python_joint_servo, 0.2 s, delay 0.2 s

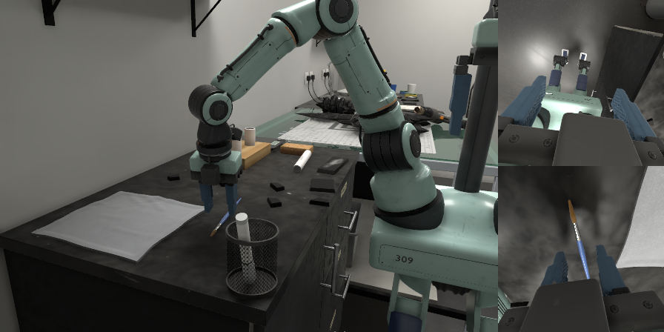R joints 14 6 -31 107 -18 57 -44, 175 -489 45, -20 -3 -98, 15 -99 0, 42. L joints -47 20 0 77 -19 92 47, 295 -36 271, 0 0 -100, 0 -100 0, 94. Torso joints 294. Camera 829 -145 355, -88 -38 -29, -39 92 1
right.servo_j([0.253, 0.097, -0.536, 1.863, -0.319, 0.997, -0.772])
right.gripper.move(0.042)
left.servo_j([-0.826, 0.353, 0.007, 1.344, -0.337, 1.612, 0.823])
left.gripper.move(0.094)
torso.move(0.294)

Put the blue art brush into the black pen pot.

right.servo_j([0.274, 0.154, -0.541, 1.887, -0.294, 0.915, -0.782])
